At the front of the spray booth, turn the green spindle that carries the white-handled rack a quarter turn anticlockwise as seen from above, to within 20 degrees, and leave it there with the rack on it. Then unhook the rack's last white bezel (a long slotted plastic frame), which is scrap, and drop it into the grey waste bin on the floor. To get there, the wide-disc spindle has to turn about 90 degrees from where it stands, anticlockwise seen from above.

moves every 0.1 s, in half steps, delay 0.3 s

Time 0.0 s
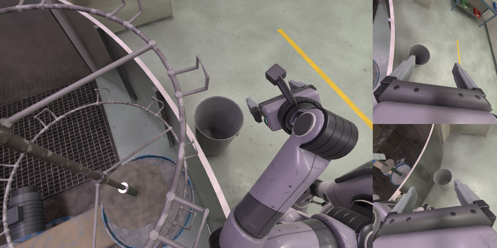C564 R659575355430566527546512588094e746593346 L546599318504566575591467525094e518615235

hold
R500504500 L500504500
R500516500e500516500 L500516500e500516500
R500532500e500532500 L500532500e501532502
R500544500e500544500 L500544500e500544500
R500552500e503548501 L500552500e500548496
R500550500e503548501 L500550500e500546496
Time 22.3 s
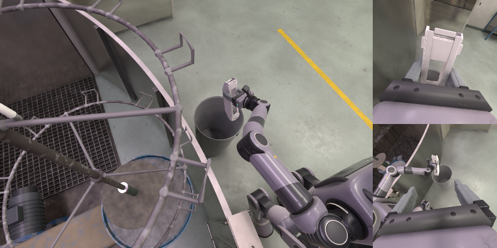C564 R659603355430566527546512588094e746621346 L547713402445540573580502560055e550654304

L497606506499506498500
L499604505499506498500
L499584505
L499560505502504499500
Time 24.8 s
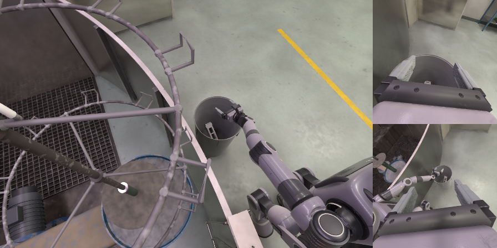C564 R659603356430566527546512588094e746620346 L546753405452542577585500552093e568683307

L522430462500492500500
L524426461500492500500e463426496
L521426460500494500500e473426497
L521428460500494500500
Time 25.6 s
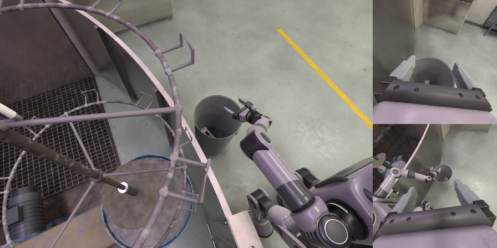C564 R659603355430566527546512588094e746621346 L555726389446542573581500559093e553655306

hold
hold
hold
hold
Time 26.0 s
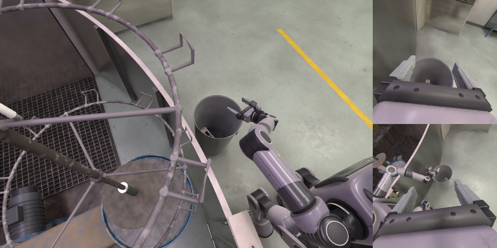C564 R659603355430566527546512588094e746621346 L556721387445542572580500561093e552652305

L500502500
hold
L501502502
hold
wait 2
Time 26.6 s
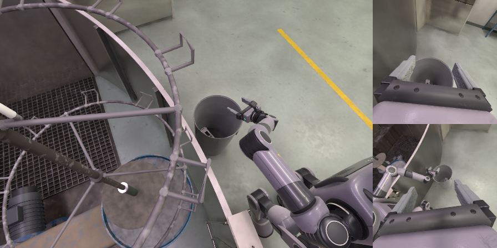C564 R659603355430566527546512588094e746621346 L556721387445542572579500561093e552652305

hold
hold
hold
hold
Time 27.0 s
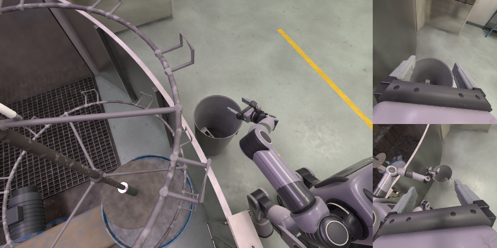C564 R659603355430566527546512588094e746621346 L557722387445542572579500561093e552652306

hold
hold
hold
hold
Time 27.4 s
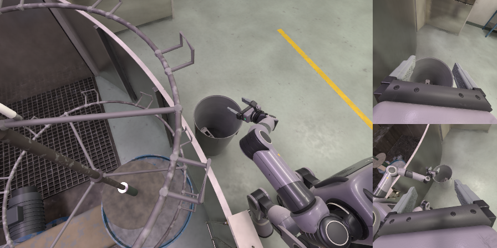C564 R659603355430566527546512588094e746621346 L557722387445542572579500561093e552652306

done
